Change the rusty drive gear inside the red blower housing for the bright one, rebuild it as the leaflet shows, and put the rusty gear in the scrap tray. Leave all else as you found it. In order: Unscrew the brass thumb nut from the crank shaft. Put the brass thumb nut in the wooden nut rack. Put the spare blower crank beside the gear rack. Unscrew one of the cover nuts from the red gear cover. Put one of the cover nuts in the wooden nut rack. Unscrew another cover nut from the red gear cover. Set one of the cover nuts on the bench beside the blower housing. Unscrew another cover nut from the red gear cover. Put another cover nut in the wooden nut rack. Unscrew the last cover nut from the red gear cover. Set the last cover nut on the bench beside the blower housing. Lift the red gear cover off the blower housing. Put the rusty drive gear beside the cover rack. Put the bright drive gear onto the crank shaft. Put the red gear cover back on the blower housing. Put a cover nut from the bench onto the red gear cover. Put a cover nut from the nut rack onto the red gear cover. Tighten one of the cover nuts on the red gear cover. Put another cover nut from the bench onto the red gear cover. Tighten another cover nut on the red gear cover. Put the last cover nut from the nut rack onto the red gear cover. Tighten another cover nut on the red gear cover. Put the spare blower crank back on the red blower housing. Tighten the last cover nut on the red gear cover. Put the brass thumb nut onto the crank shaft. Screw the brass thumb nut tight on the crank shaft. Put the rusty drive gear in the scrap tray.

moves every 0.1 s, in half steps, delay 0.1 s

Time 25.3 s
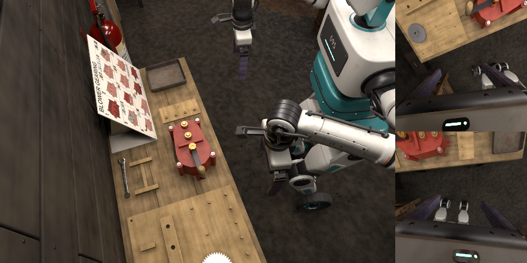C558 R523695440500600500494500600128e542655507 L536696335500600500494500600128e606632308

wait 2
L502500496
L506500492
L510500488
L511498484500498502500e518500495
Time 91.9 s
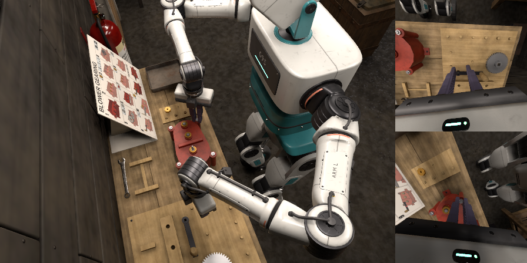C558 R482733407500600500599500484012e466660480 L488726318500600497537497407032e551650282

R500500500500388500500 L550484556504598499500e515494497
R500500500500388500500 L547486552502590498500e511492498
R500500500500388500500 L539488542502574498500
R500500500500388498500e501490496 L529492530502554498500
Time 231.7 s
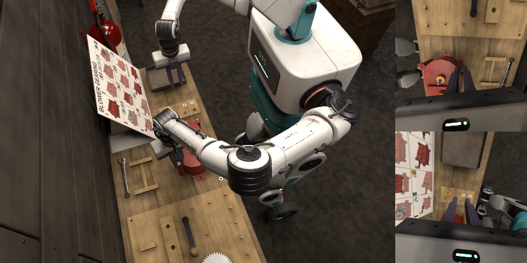C558 R462720441500600500595500531024e479655515 L466733360500600499412500453012e516639310

hold
L498500500
hold
hold
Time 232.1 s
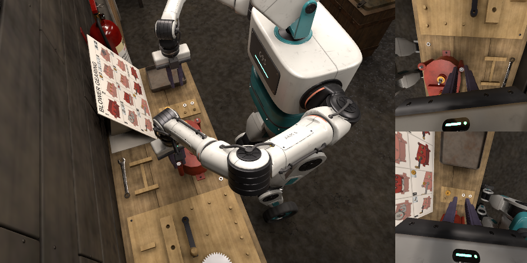C558 R462720441500600500595500531024e479655515 L466733360500600499412500453021e516639310

L500500500500526500500
L500500500500574500500
L500500500500606500500e501510494
L500500498500616500500
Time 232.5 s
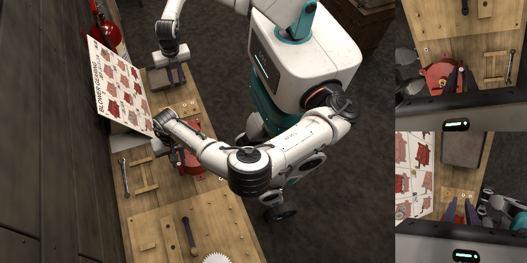C558 R462720441500600500595500531024e479655515 L466733360500600499403500477021e516640310

L500500500500618500500
L502500500500616498500e501514494
L500500500500616498500
L498500500500616500500e498508500
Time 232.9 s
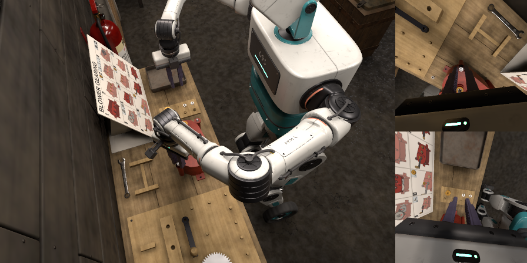C558 R462720441500600500595500531024e479655515 L466733360500600500420500560021e516643308

L500500500500616500500
L502500500500618500500
L500502500500618500500e500508498
L498500500500616500500
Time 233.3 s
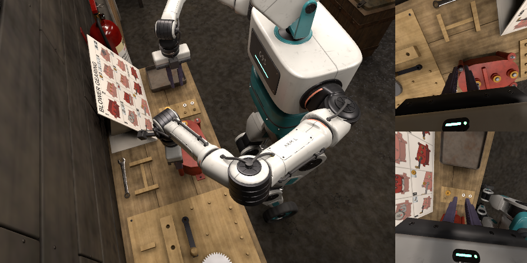C558 R462720441500600500595500531024e479655515 L466733360500600500496500600021e516646307

L500500500500616500500
L500500498500616500500e500506498
L500500500500618500500
L500500500500618500500
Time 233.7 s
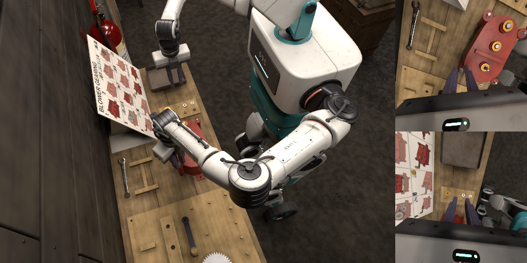C558 R462720441500600500595500531024e479655515 L466733360500600500575500566021e517648307

L500502500500616500500e500506498
L500500500500616502500
L500500500500616502500
L500500500500616500500e500506498
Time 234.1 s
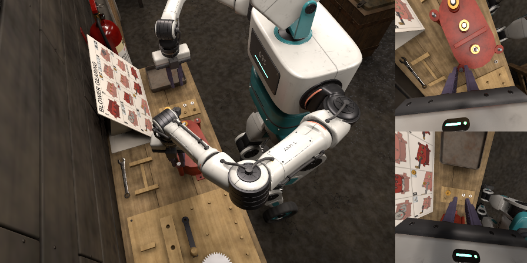C558 R462720441500600500595500531024e479655515 L466733360500600500599500484021e517649306

L500500500500618500500
L500500500500618500500e500502500
L500500500500616500500
L500500500500616500500
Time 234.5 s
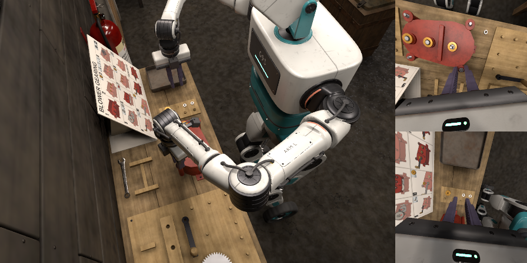C558 R462720441500600500595500531024e479655515 L466733360500600500550500413021e517651306

L500500500500618500500e498504502
L500500500500618500500
L500500500500590500500
L500500500500542500500
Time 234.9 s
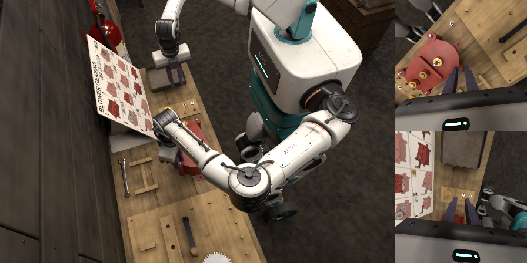C558 R462720441500600500595500531024e479655515 L466733360500600500464500407021e517652306

L500500500500510500500
L500500500
hold
L500500500500500500479
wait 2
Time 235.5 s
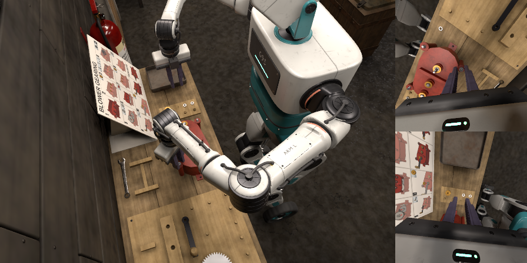C558 R462720441500600500595500531024e479655515 L466733360500600500447500415021e517652306

hold
hold
hold
L502500502500474500500
L502500502500426500500e500492502
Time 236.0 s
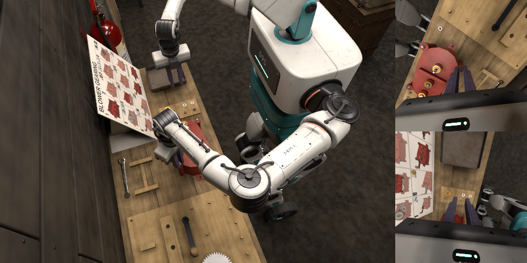C558 R462720441500600500595500531024e479655515 L466733359500600500447500415014e517652306

L502500502500394500500
L500500502500384500500
L500500502502382500500e502492498
L500500502500382500500
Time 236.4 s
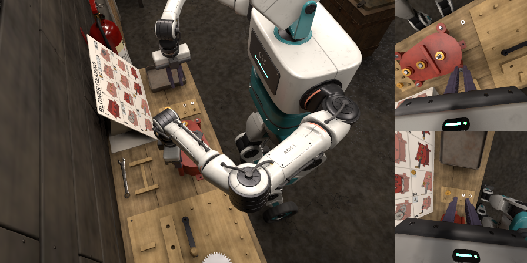C558 R462720441500600500595500531024e479655515 L466733359500600499513499401014e517652306

L500500502500382500500
L500500502500382500500e500492502
L500500502500384500500
L500500502500384500500e500492502
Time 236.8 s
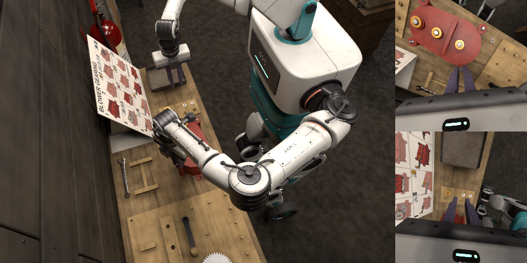C558 R462720441500600500595500531024e479655515 L466733359500600500586500448014e516650306

L500500502500384500500
L500500502500382500500e500492502
L500500502502382502500
L500500502500384502500e502490500
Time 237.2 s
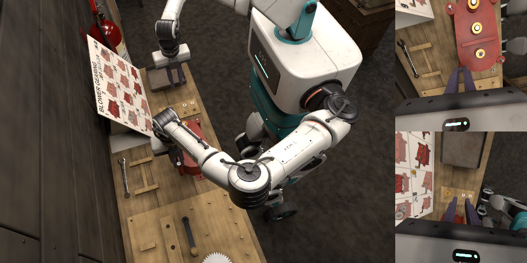C558 R462720441500600500595500531024e479655515 L466733359500600499594500533014e516648307

L500500502500384500500
L500500502500382500500e499488504
L500500502502382500500
L500500502502384500500e499488504
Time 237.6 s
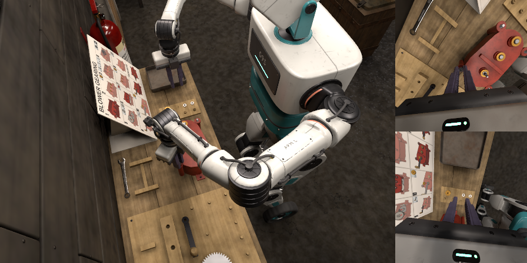C558 R462720441500600500595500531024e479655515 L466733359500600499534501594014e516646307

L500500502500384500500
L500500502500384500500
L500500502502384500500e502488502
L500500502500382500500
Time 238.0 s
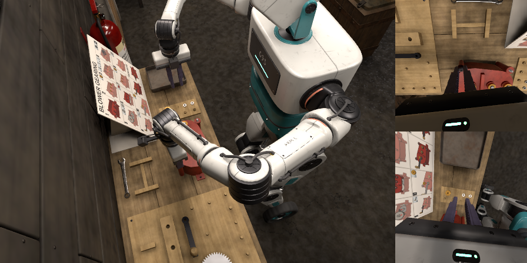C558 R462720441500600500595500531024e479655515 L466732359500600499449501586014e516644308

L500500502500382500500
L500500502500384502500e501486504
L500500502502384500500
L500500502502384500500e501484504
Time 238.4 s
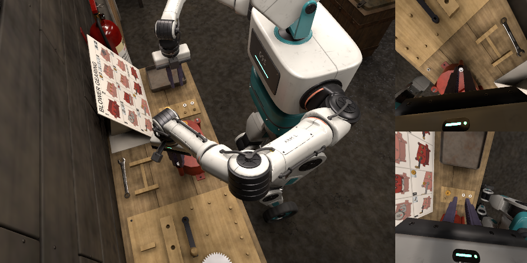C558 R462720441500600500595500531024e479655515 L466732359500600499401500514014e516641309

L500500502500410500500
L500500502500456500500
hold
hold
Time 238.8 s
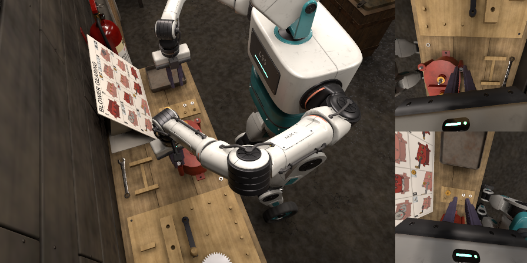C558 R462720441500600500595500531024e479655515 L466732360500600500412500453014e516639310

L500500502500500500514
L500500502500500500507
hold
hold
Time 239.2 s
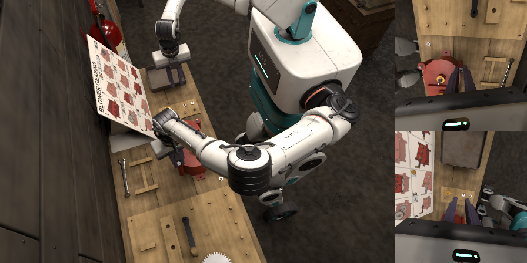C558 R462720441500600500595500531024e479655515 L466732359500600499412500452014e516639310

hold
hold
L500500498500510500500
L500500498500550500500
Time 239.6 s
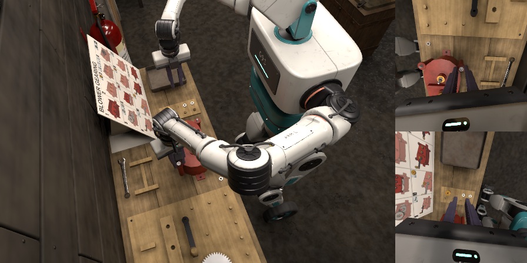C558 R462720441500600500595500531024e479655515 L466732360500600500412500452021e516639310

L500500500500594500500
L500500500500612500500e501512494
L500500500500616500500
L500500498500618500500e501510494
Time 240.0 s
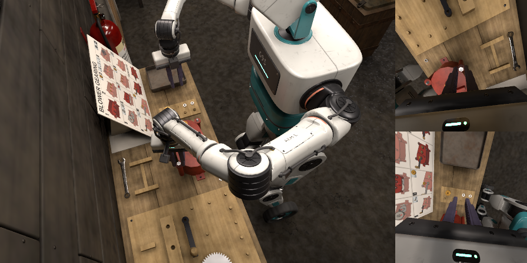C558 R462720441500600500595500531024e479655515 L466732360500600500400500509021e516641309

L500500498500618500500
L500500500500616500500
L500500500500616500500e501512496
L500500500500616500500
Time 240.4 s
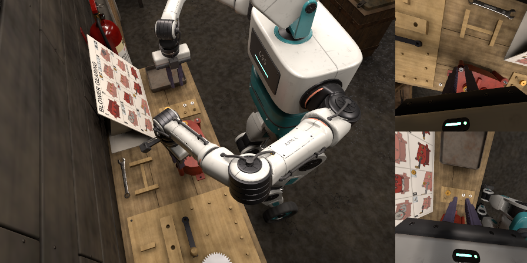C558 R462720441500600500595500531024e479655515 L466732360500600500444500583021e516644307

L500500500500616500500e498510500
L500500500498618500500
L500500500498618500500e500506498
L500502500500616500500
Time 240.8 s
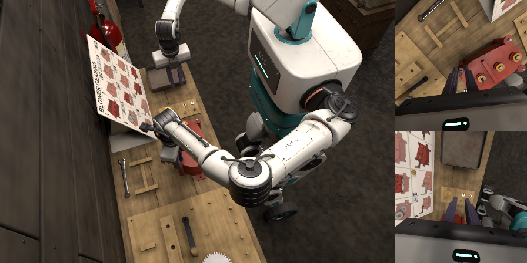C558 R462720441500600500595500531024e479655515 L466732360500600500529500596021e517646307

L500500500500616500500e500506498
L500500500500616500500
L500500500500616500500
L500500500500616500500e500508498
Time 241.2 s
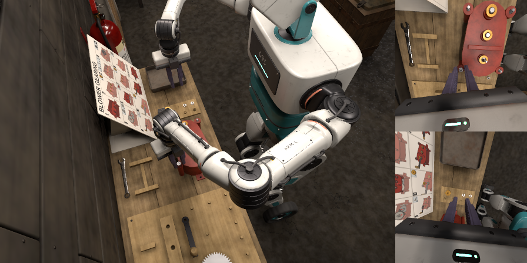C558 R462720441500600500595500531024e479655515 L466732360500600500592500538021e517648306

L500500500500618500500
L498500500500618500500e500502500
L500500500500616500500
L500500500500616500500
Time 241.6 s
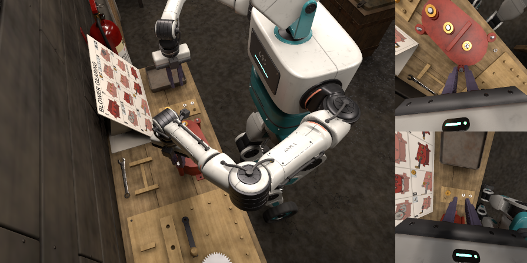C558 R462720441500600500595500531024e479655515 L466732360500600500588500453021e517650306

L500500500500618500500e500506498
L500500500500618500500
L500500500500616500500e500502500
L500502500500616500500
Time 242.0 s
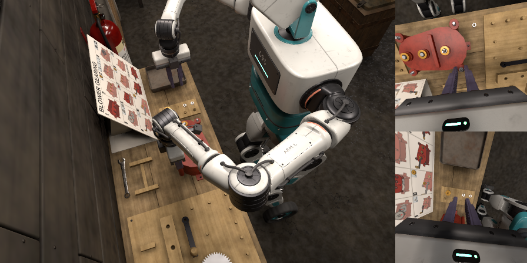C558 R462720441500600500595500531024e479655515 L466732360500600500519500402021e516651306

L500500500502608500500
L500500500502568500500e500500500
L500500500500524500500
hold
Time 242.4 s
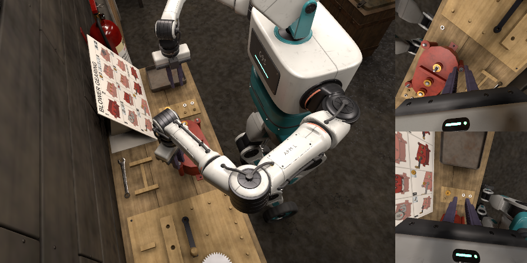C558 R462720441500600500595500531024e479655515 L466733360500600500449500414021e517652305

hold
L500500500500500500479
hold
hold
hold
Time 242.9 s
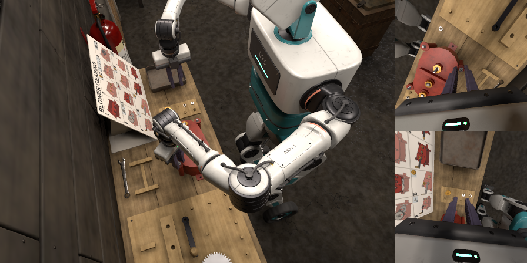C558 R462720441500600500595500531024e479655515 L466732360500600500447500415021e517652306

hold
hold
L502500502500492500500
L502500500500450500500
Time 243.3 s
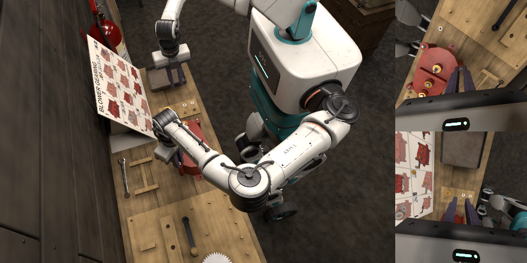C558 R462720441500600500595500531024e479655515 L466732359500600500448500415012e517652306

L500500500500406500500
L500500500500386500500e502494498
L500500502500384500500
L500500502500384500500e500492502
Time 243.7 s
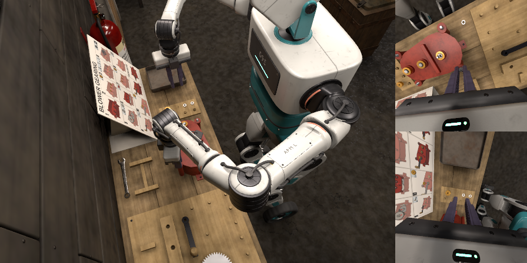C558 R462720441500600500595500531024e479655515 L466732359500600500514500401012e517651306

L500500502500382500500
L500500502500384500500
L500500502500384500500e500490502
L500500502500382500500
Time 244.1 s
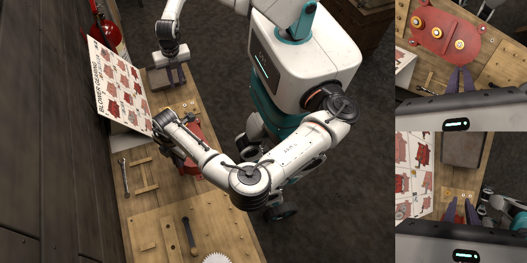C558 R462720441500600500595500531024e479655515 L466732359500600500585500448012e517651306

L500500502500382500500
L500500502500384500500e499488504
L500500502500384500500
L500500502500384500500
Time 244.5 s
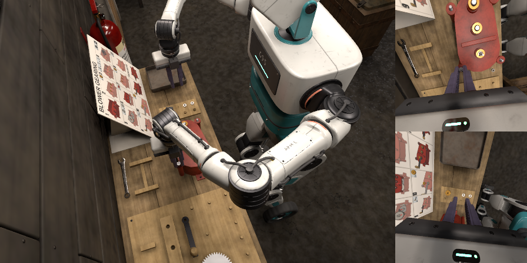C558 R462720441500600500595500531024e479655515 L466732359500600500594500533012e517648306

L500500502500384500500
L500500502500382500500e499488504
L500500502500382502500
L500500502500384502500
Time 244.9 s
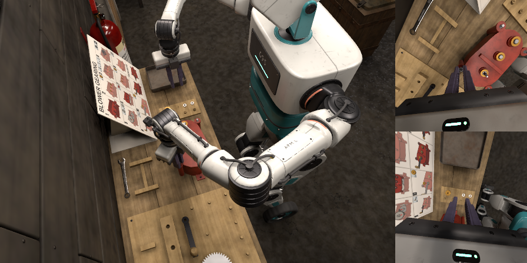C558 R462720441500600500595500531024e479655515 L466732359500600500533500594012e516646307

L500500502502384500500e499490504
L500500502502382500500
L498500502500382500500
L498500502500384500500e499486506
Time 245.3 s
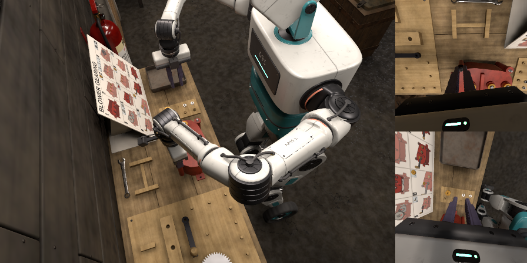C558 R462720441500600500595500531024e479655515 L466732359500600500448500585012e516644308

L500500502500384500500
L500500500500384500500
L500500500500382502500e501486504
L500500500500382502500
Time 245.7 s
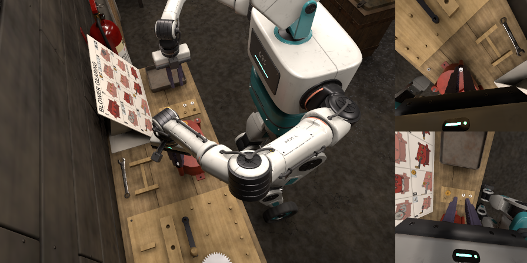C558 R462720441500600500595500531024e479655515 L466732360500600500401500514012e516642309

L500500500500392500500e501482506
L500500500502432500500
L500500500500476500500
hold
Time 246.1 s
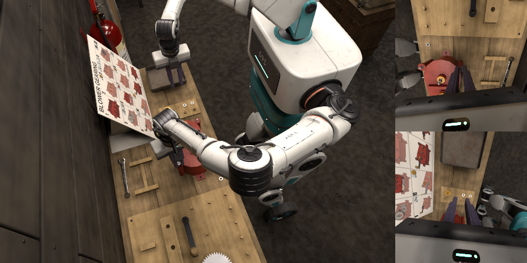C558 R462720441500600500595500531024e479655515 L466732360500600500412500453012e516639310

hold
L500500500500500500514
L500500500500500500509
hold
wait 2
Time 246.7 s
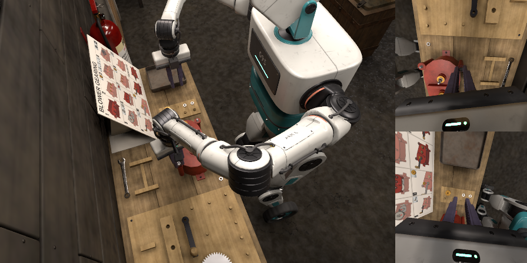C558 R462720441500600500595500531024e479655515 L466732360500600500412500452023e516639310

hold
L500500500500526500500
L500500500500572500500
L500500500500604500500
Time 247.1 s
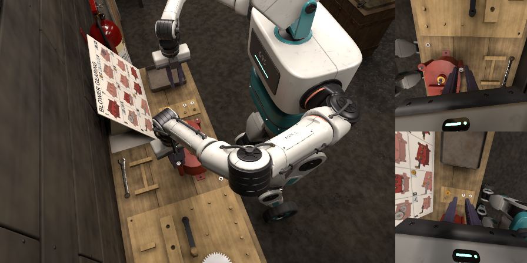C558 R462720441500600500595500531024e479655515 L466732360500600500409500459021e516639310

L500500500500614500500e501512494
L500500500500616500500
L500498500500616500500e501508496
L500500500500614500500
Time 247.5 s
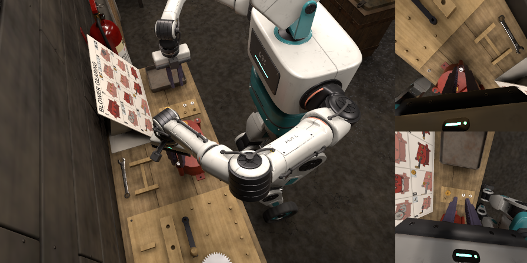C558 R462720441500600500595500531024e479655515 L466732360500600500408500540021e516642308

L500502500500614500500
L500502500500616500500e498508500
L500500500500616500500
L500498500500614500500
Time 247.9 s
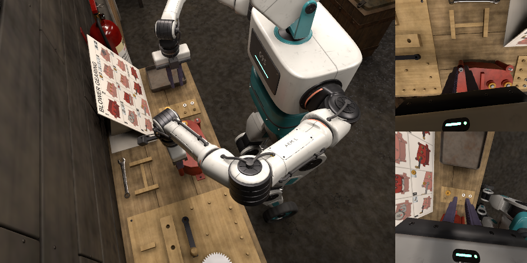C558 R462720441500600500595500531024e479655515 L466732360500600500471500596021e517645307

L500500500498614500500
L500500498498616500500e500506498
L500500500500616500500
L500500500500614500500e500506498
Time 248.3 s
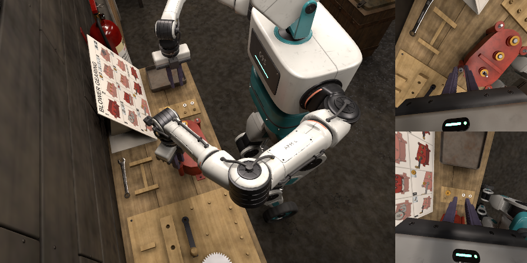C558 R462720441500600500595500531024e479655515 L466732360500600500555500583021e516647307

L500502500500614500500
L500500500500616500500e500508498
L500500500500614500500
L500500500500614500500e500502500
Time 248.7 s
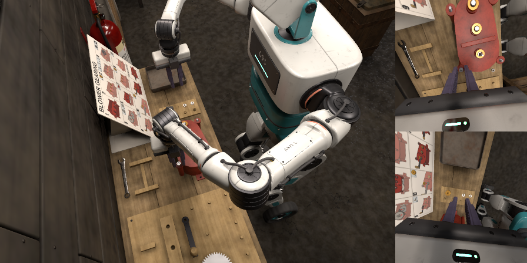C558 R462720441500600500595500531024e479655515 L466732360500600500599500511021e517649306

L500500500500616500500
L500498500500616500500
L500500500500614500500e500508498
L500502500500614500500
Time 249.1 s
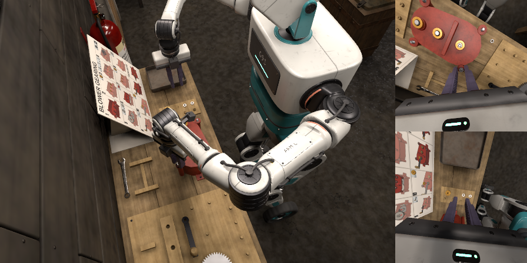C558 R462720441500600500595500531024e479655515 L466732360500600500573500431021e517651306

L500500502500616500500e500502500
L500500500500590500500
L500500500502542500500
L500500500502510500500
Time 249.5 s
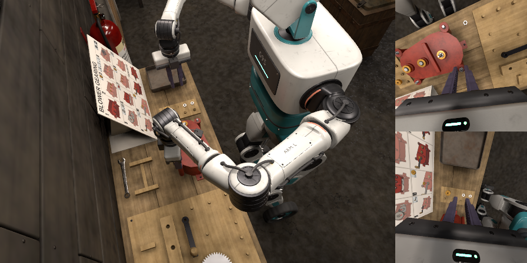C558 R462720441500600500595500531024e479655515 L466732360500600499501499400021e517651306

hold
hold
L500500500500500500479
hold
hold
